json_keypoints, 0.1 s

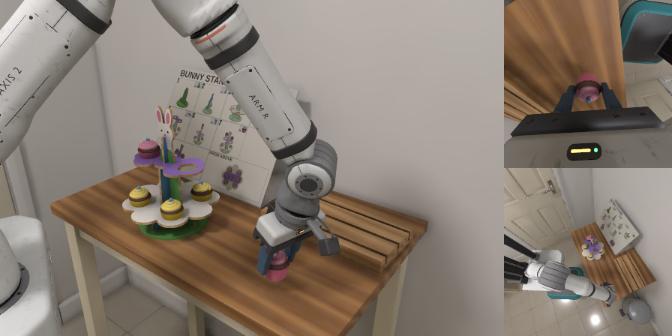R 533 -74 66, -6 33 -94, -98 -18 0, 50. Base. Camera 210 -640 553, 40 81 -42, 90 -44 0
{"arm": {"points": [540.5, -113.5, 179.4, 567.6, -67.4, 66.4, 499.0, -79.9, 66.4]}, "base": [0.0, 0.0, 0.000]}

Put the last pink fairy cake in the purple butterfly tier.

{"arm": {"points": [540.9, -113.7, 197.1, 566.3, -67.7, 84.1, 500.6, -79.7, 84.2]}, "base": [-0.1, 0.0, 0.001]}
